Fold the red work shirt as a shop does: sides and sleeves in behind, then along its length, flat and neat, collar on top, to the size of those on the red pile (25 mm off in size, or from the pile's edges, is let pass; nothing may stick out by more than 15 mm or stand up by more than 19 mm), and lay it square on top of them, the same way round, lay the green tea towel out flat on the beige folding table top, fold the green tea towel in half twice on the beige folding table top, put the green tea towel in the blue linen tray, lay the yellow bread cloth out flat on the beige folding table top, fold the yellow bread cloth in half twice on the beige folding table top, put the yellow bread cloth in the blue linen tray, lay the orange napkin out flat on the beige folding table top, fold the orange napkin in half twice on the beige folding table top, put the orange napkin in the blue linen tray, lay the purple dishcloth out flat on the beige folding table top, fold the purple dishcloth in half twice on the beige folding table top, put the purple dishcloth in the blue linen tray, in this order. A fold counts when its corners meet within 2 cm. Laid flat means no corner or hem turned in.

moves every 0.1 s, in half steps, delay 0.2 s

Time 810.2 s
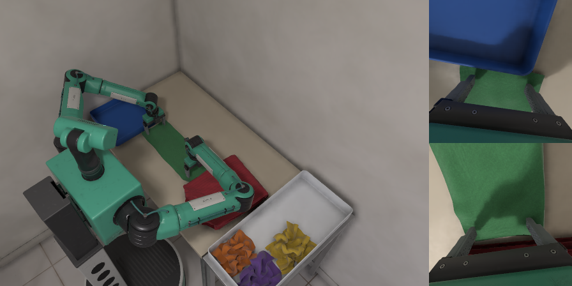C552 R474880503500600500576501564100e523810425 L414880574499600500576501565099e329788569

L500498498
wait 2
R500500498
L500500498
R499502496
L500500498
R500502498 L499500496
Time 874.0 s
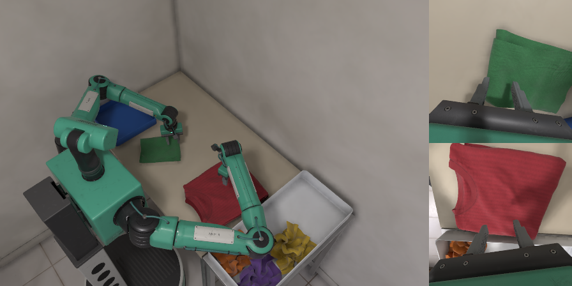C552 R515834461500600500560500580050e535797372 L443873543500600500402500482044e356798570

L500500498
hold
hold
hold
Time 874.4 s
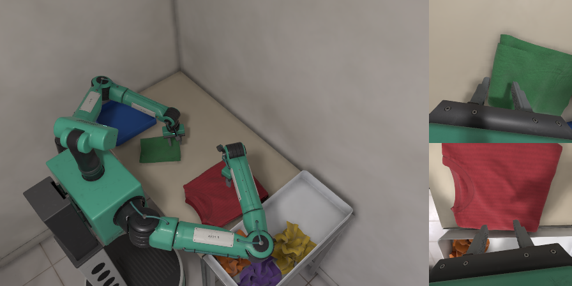C552 R518834459501600500565499576050e535796369 L445874542500600500402500482044e358799570

hold
R496498501 L496498501
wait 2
R498498500
hold
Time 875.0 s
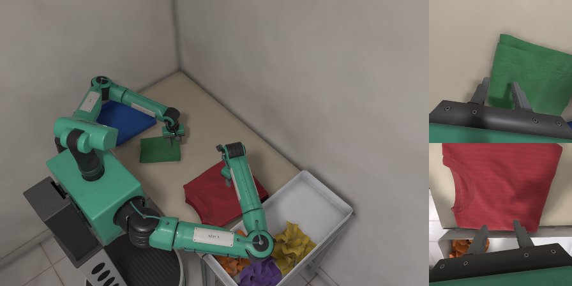C552 R517834459501600500564499577050e535796369 L444874542500600500402500482044e357799570

hold
L500504500
L502508500498500502500
L502516500499500504500
L504520499499500506500
L504522499499500508500
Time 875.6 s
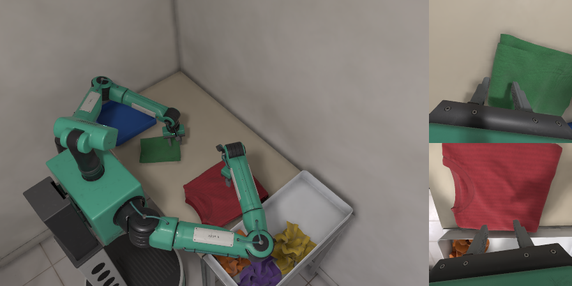C552 R517834459501600500564499577050e535796370 L445875543500600500402500482044e358799570

L504520499499500506500e526504496
L502518500501500504500
R498498498 L500510500500500502500
L500504500500500502500
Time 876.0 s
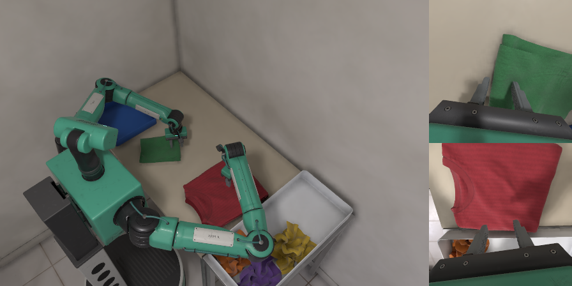C552 R518834459501600500564499577050e535797370 L446880543494600499402494482044e363801569

hold
hold
hold
hold
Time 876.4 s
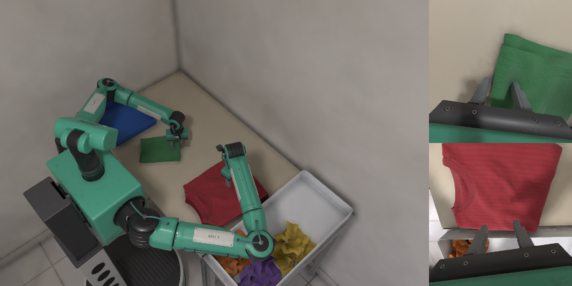C552 R517834459501600500564499577050e535797370 L446881543493600499402493482044e364801569

L498502498
L498504498
L498504498
L498504500
L498504498
L498504498
